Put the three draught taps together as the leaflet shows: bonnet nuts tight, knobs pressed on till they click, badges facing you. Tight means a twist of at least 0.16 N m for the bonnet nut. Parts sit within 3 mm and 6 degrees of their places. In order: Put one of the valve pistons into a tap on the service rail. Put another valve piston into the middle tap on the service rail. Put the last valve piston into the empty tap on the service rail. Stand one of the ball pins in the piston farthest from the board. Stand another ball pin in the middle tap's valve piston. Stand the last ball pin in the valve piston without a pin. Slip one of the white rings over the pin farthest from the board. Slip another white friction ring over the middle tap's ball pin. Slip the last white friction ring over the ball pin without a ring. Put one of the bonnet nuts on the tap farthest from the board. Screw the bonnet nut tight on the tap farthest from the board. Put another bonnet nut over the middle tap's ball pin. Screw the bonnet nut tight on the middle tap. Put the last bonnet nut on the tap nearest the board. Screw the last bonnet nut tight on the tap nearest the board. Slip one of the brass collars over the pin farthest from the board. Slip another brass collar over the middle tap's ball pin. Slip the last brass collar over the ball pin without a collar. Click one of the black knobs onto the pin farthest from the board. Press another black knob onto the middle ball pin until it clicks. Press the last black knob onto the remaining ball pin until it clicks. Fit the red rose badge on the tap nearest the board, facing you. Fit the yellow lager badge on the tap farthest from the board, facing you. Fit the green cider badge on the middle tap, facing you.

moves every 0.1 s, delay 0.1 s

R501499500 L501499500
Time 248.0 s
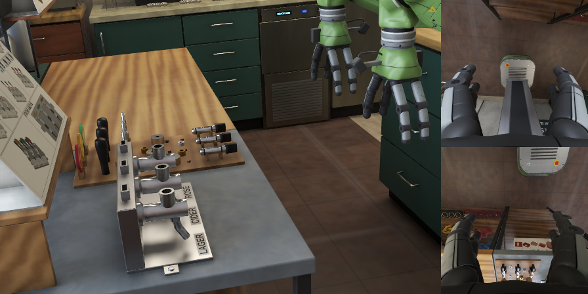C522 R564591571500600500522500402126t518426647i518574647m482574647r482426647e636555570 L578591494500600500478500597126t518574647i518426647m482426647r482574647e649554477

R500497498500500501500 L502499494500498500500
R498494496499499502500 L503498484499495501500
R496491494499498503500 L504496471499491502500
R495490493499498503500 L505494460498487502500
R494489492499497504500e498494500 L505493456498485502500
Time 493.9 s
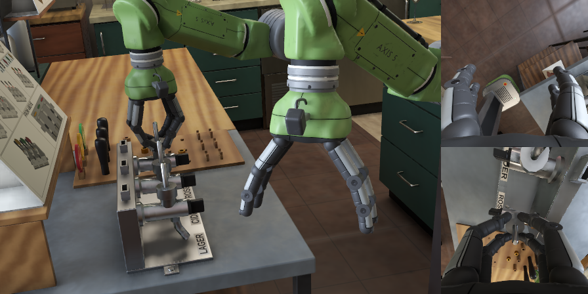C522 R464592493500600501403500477008t520488645i518512645m482507644r482493644e531551525 L522581397492598482408500539126t518574647i518426647m482426647r482574647e586555444

R501498501499551500500t500499500i500499500m500500499r500501500
R501498501499540500500i500501500m500501500r500499500
R501498501499519500500t500499500i500501500m500502500r500498500
Rt500499499i500502499m500503500
R501499501500500500500t500498499i500502499m500504500r500498499
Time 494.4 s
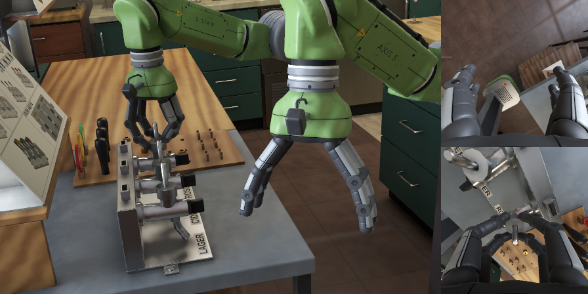C522 R464591493500600500405500532014t520485646i518515646m482508644r482490644e531552525 L522581397492598482408500539126t518574647i518426647m482426647r482574647e586555444

Rt499494500i500505500m500510502r500492501
R501499501t499493501i500506501m500513503r500489502
Rt499496501i500506501m500513503r500490502
Ri500502501m500506502r500495501
Rt500500501m500501501r500499501
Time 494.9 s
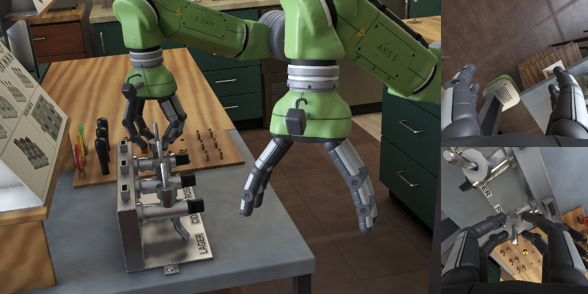C522 R464591493500600500405500532027t519479646i518522646m482523647r482479646e531551525 L522581397492598482408500539126t518574647i518426647m482426647r482574647e586555444

R501499501500497500500m500498500
R501499501500480500500
R501499501500461500500
R502500501500451500500
R502500501500448500500
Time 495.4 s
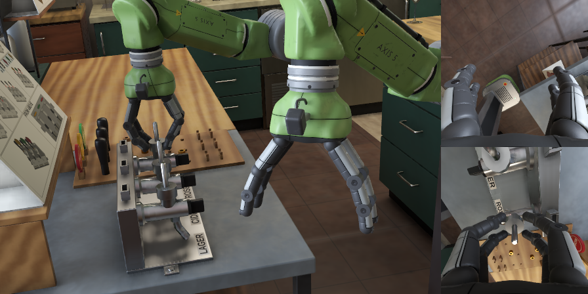C522 R464591493500600500401500483027t519479647i518521647m482521647r482479647e531551525 L522581397492598482408500539126t518574647i518426647m482426647r482574647e586555444

R501499501500448500500
R501499501500449500500
R501499501500449500500
R501499501500449500500
R501500501500449499500
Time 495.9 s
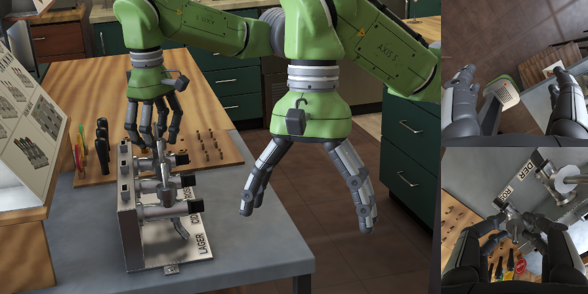C522 R464591493500600500460500408027t519479647i518521647m482521647r482479647e531550525 L522581397492598482408500539126t518574647i518426647m482426647r482574647e586555444

R501499501500449500500
R501499501500449500500
R502500501500448500500
R501499501499448500500
R501499501500449500500
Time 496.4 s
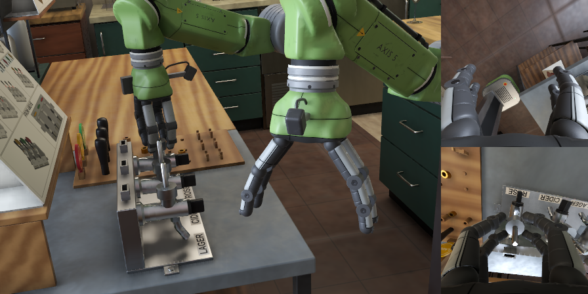C522 R464592493500600500555500416027t519479647i518521647m482521647r482479647e532548525 L522581397492598482408500539126t518574647i518426647m482426647r482574647e586555444

R501499501500449500500
R501500501500449500500
R501500501500449500500
R501499501500449500500
R502499501500449500500
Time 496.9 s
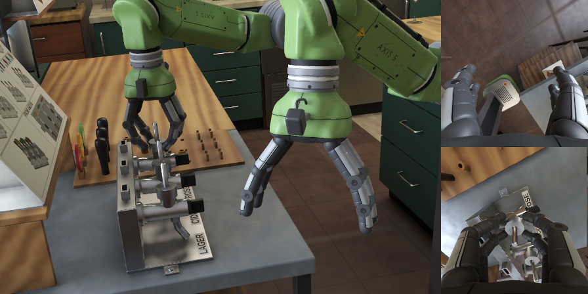C522 R464592493500600500600500498027t519479647i518521647m482521647r482479647e532545525 L522581397492598482408500539126t518574647i518426647m482426647r482574647e586555444

R502499501500448500500
R501499501499448500500
R501499500499449500500
R500499501500449501500
R501499501500449500500
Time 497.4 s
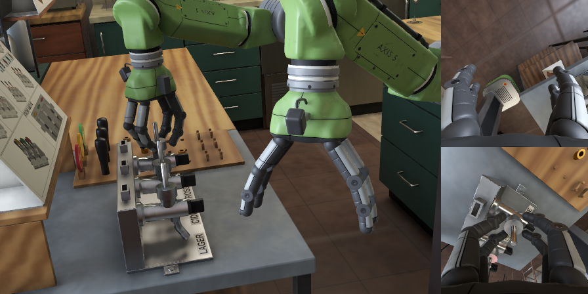C522 R464592493500600500557500582027t519479647i518521647m482521647r482479647e533542526 L522581397492598482408500539126t518574647i518426647m482426647r482574647e586555444

R501500501500449500500
R501499501499449500500
R501499501499448500500
R501499501500448500500t500503500i500497500m500497500r500503500
R502500501500449500500t500506500i500495500m500495500r500506500
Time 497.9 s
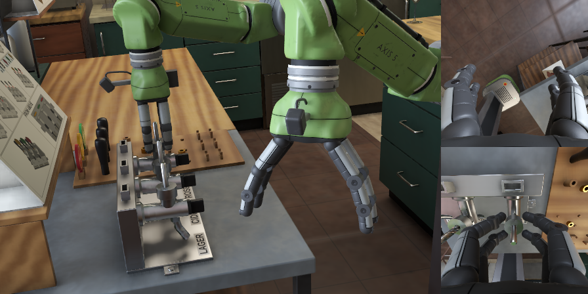C522 R464592493501600500463500593026t519480647i518521647m482521647r482480647e533539526 L522581397492598482408500539126t518574647i518426647m482426647r482574647e586555444

R501500501500451500500i500495500m500495500
R501499501500468500500t500505500i500494500m500494500r500505500
Rt500504498i500495498m500495498r500505498
Rt500510495i500485493m500485493r500515493
Rt500511494i500483492m500485492r500516492
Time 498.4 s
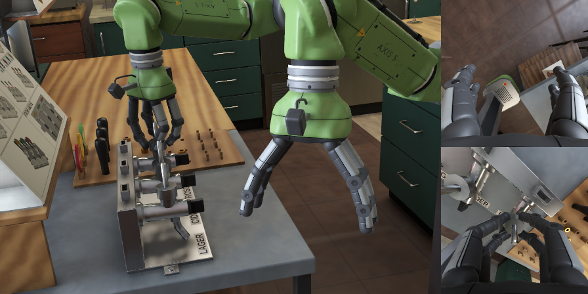C522 R464592493501600501424500565012t519487646i518514646m482511645r482488645e533537526 L522581397492598482408500539126t518574647i518426647m482426647r482574647e586555444

R501499501499502500500t499511495i500482492m500487494r500515493
R501498501499520500500t499515493i500477488m500484492r500515493
R501498500500540501500t499516493i500476488r500510496
R501498500501549501500t499517492i500475487m500483492r500511495
R501498500500551500500t499519491i500473485m500481490r500514493
